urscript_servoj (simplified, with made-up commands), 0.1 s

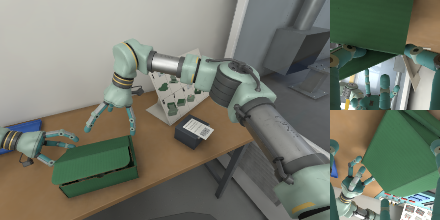R joints 96 6 -86 72 -100 92 29, 533 104 195, -8 39 -92, -99 -15 2, 142, tips 0 -82 147, 70 41 147, -71 41 147. L joints 59 58 -64 76 -71 85 23, 526 267 94, 6 -86 -51, 72 39 -57, 64, tips 0 40 146, 34 -22 147, -34 -20 147. Torso joints 341. Base. Camera 111 -13 567, 77 -13 -62, -17 -99 0
right: servoj([1.6678, 0.1120, -1.4989, 1.2484, -1.7456, 1.6082, 0.5059])
right: rq_move(0)
right: set_thumb([0.000, -0.082, 0.147])
right: set_index([0.070, 0.041, 0.147])
right: set_middle([-0.071, 0.041, 0.147])
left: servoj([1.0342, 1.0128, -1.1129, 1.3276, -1.2321, 1.4798, 0.4041])
left: rq_move(140)
left: set_thumb([0.000, 0.040, 0.146])
left: set_index([0.034, -0.022, 0.147])
left: set_middle([-0.034, -0.020, 0.147])
set_torso([0.341])
set_base([0.000, 0.000, 0.0000])

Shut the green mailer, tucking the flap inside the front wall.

right: servoj([1.8044, -0.0325, -1.5647, 1.2258, -1.7365, 1.7725, 0.5663])
right: set_index([0.071, 0.041, 0.147])
right: set_middle([-0.071, 0.040, 0.146])
left: servoj([1.0261, 1.0116, -1.1101, 1.3292, -1.2293, 1.4668, 0.4004])
left: set_index([0.037, -0.016, 0.147])
set_base([0.000, 0.000, -0.0002])
